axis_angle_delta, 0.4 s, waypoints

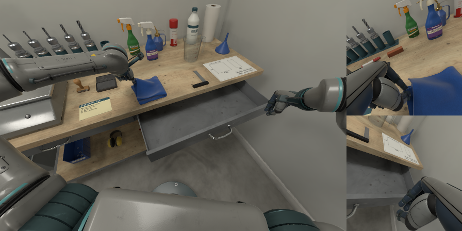R 458 -357 230, 0 -1 -100, 98 -18 0, 5, tips 15 38 122, 21 58 122, 4 58 123, -12 58 120, -27 60 108. L 595 262 224, 17 -18 -97, -73 -68 0, 0, tips 17 -45 121, 16 -60 122, 6 -37 83, -8 -28 67, -16 -31 58. Camera 122 7 610, 58 6 -81, 10 -100 0

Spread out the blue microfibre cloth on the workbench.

right position: 0.0 0.0 0.0; thumb: 0.0 0.0 0.0; index: 0.0 0.0 0.0; middle: 0.0 0.0 0.0; ring: 0.0 0.0 0.0; little: 0.0 0.0 0.0
left position: 1.6 -1.9 3.2; rotation: 0.75 -0.66 -0.09 0.1; thumb: 0.4 -3.3 -2.1; index: 0.6 3.2 -1.5; middle: 0.1 0.1 -0.5; ring: 0.0 0.0 -0.3; little: 0.0 0.0 -0.1
